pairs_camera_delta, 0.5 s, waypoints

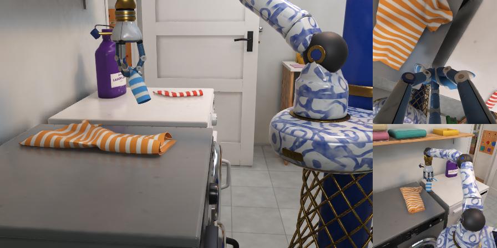R -176 -158 1112, 1 96 28, 20 -27 94, 7, tips 0 -9 147, 11 6 147, -11 7 144. Camera 1181, -1 -96 -28

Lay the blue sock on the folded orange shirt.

position x=-85 y=+44 z=-105 rotation rx=-0.7 ry=+9.1 rz=+8.8 grip=+16 thumb thumb_x=+0 thumb_y=+27 thumb_z=-18 index index_x=-34 index_y=-19 index_z=-28 middle middle_x=+25 middle_y=-15 middle_z=-19
